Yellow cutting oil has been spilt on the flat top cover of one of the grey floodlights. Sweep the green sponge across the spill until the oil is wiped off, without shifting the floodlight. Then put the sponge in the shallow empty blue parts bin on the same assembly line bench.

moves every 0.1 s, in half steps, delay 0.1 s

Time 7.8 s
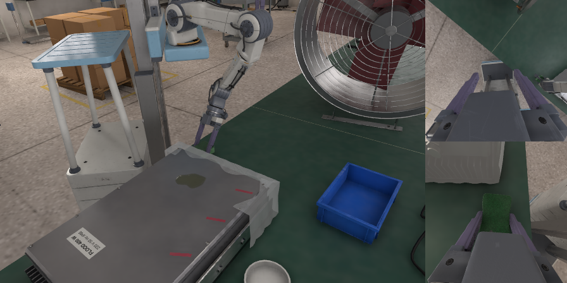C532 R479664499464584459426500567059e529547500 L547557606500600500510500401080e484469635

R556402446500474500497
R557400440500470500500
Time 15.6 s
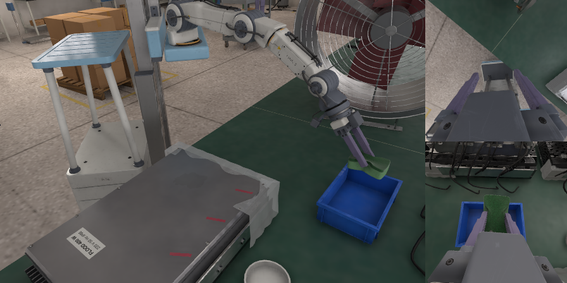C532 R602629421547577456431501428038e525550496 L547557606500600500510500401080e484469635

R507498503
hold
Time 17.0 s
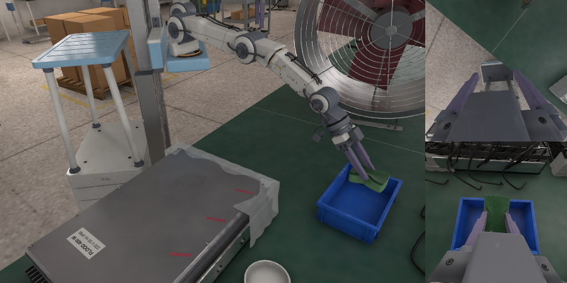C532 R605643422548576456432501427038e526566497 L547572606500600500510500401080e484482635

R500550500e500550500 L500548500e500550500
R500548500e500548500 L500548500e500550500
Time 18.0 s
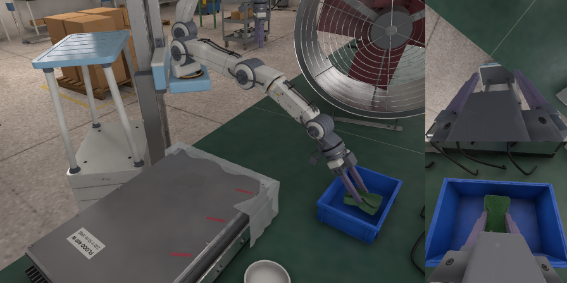C532 R605665421548576456432501427038e526588497 L547593606500600500510500401080e484504635

R500518500 L498518500
hold
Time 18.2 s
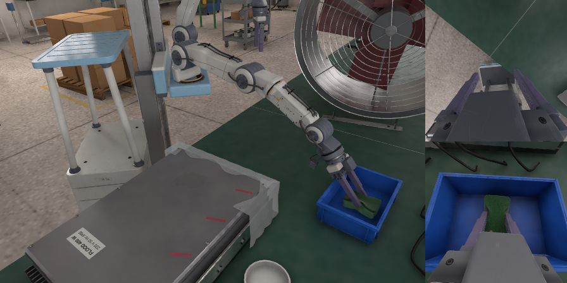C532 R605668421548576456432501427039e526591497 L547597606500600500510500401080e484508635

hold
hold
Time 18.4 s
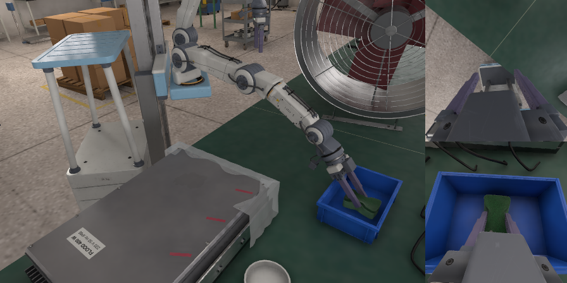C532 R605668421548575456432501427039e526592497 L546597606500600500510500401080e483509635

R498504500500500502540
R498504500500500502540
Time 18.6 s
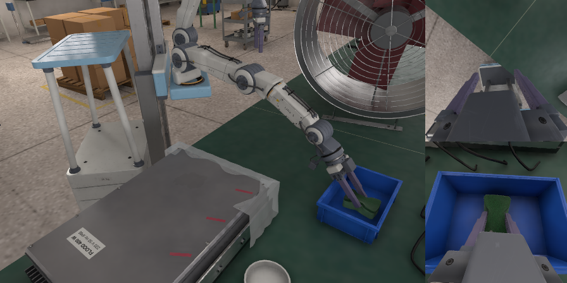C532 R605668421548576456432501427039e526592497 L547597606500600500510500401080e484509635

R500502500500500500526
hold
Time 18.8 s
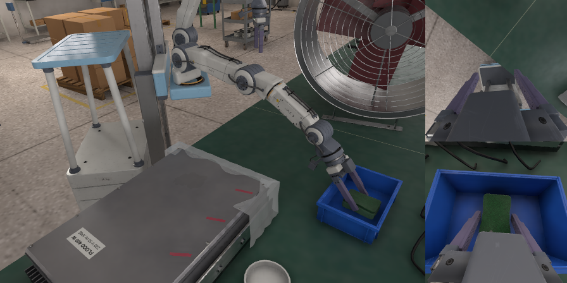C532 R605669421548576456432501427069e526592497 L547597606500600500510500401080e484509635

R500488500
R500468500
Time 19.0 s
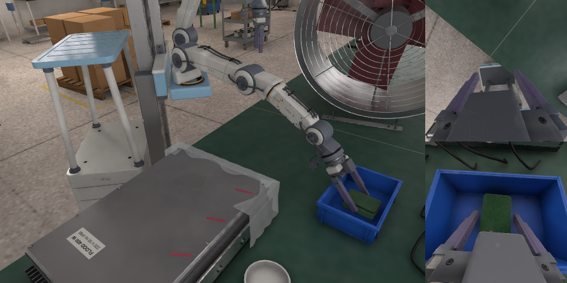C532 R605669421548576456432501427079e526592497 L547597606500600500510500401080e484509635

R500442500
R500418500
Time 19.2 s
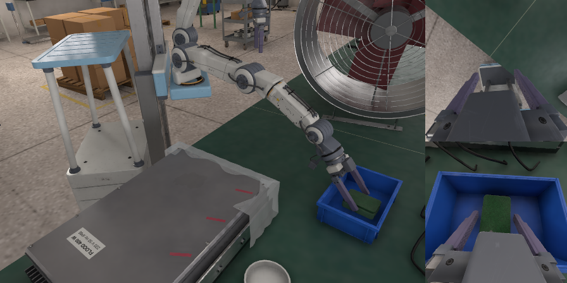C532 R605667421548576456432501427079e526590497 L547597606500600500510500401080e484509635

R497400505
R490392510
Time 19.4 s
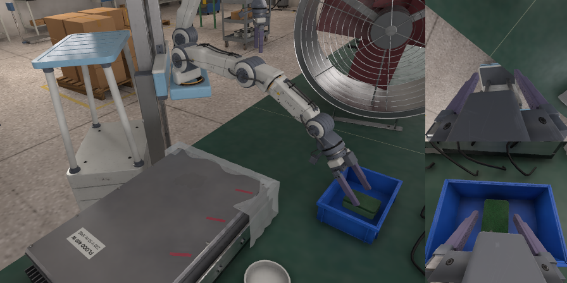C532 R605661421548576456432501427079e526584497 L547597606500600500510500401080e484509635

R481394519
R472406527
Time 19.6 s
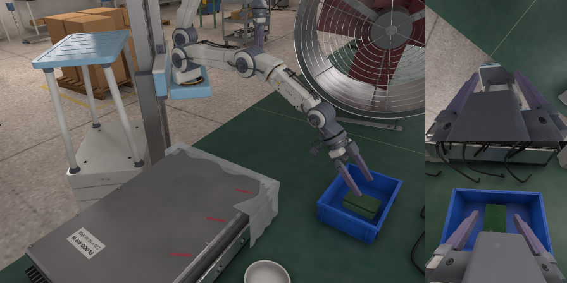C532 R604651422548576456432501427079e525575498 L547597606500600500510500401080e484509635

R469422530
R470438529
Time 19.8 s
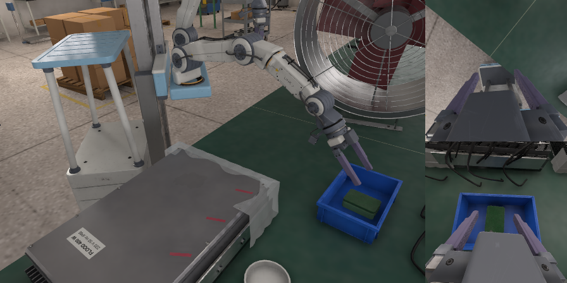C532 R603645423548576456432501427079e524564499 L547597606500600500510500401080e484509635

R477456522
R486476513
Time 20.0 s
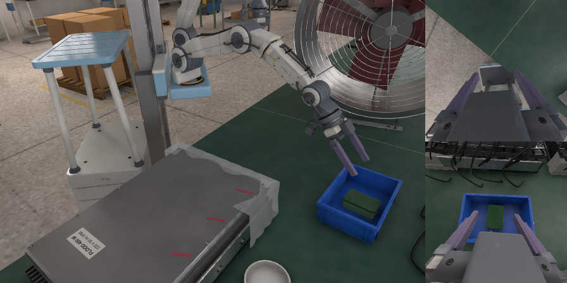C532 R600637427548575456432501427079e522556501 L547597606500600500510500401080e484509635

hold
hold
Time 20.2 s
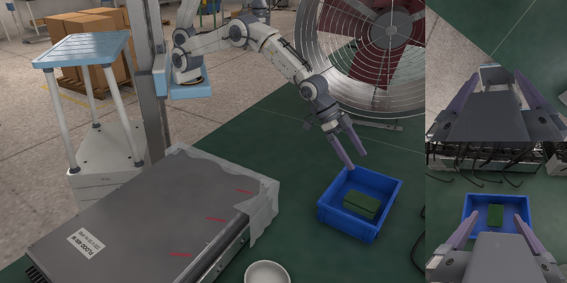C532 R598634428548576456432501427079e521552502 L547597606500600500510500401080e484509635

hold
hold
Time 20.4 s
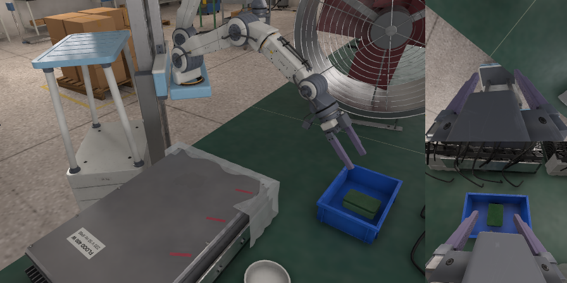C532 R598634428548576456432501427079e521552502 L547597606500600500510500401080e484509635

hold
hold
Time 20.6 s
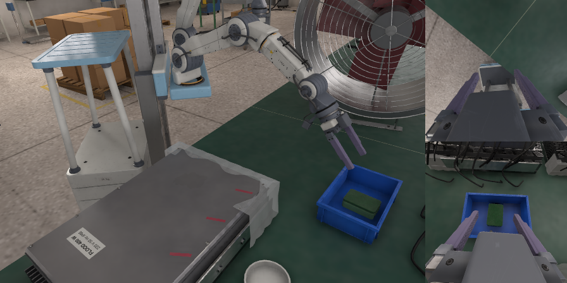C532 R598634428548576456432501427079e521552502 L547597606500600500510500401080e484509635

hold
hold
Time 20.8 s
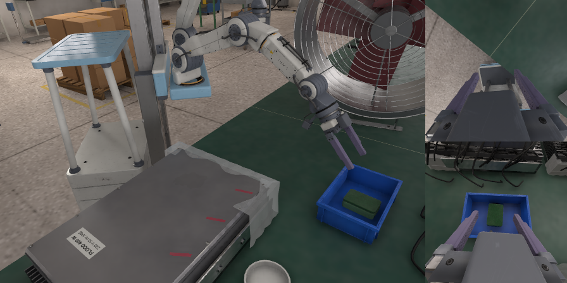C532 R598634428548576456432501427079e521552502 L547597606500600500510500401080e484509635

hold
hold
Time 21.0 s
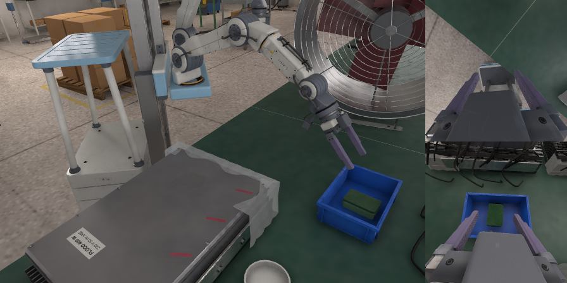C532 R598634428548576456432501427079e521552502 L547597606500600500510500401080e484509635

hold
hold
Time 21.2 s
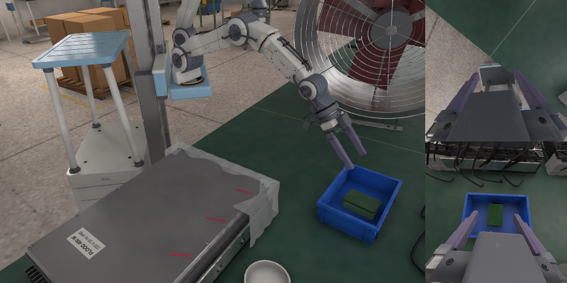C532 R598634428548576456432501427079e521552502 L547597606500600500510500401080e484509635

hold
hold
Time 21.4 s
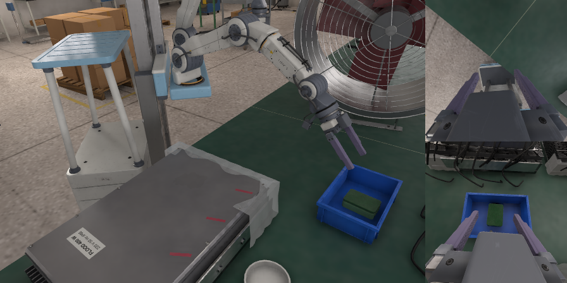C532 R598634428548576456432501427079e521552502 L547597606500600500510500401080e484509635

hold
hold
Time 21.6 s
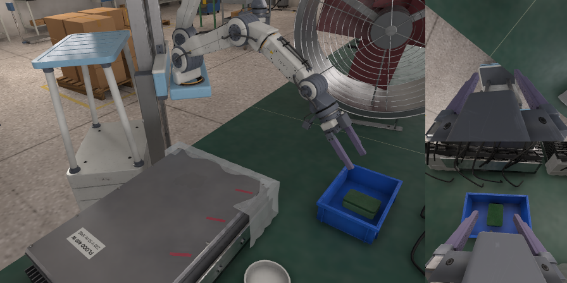C532 R598634428548576456432501427079e521552502 L547597606500600500510500401080e484509635

done
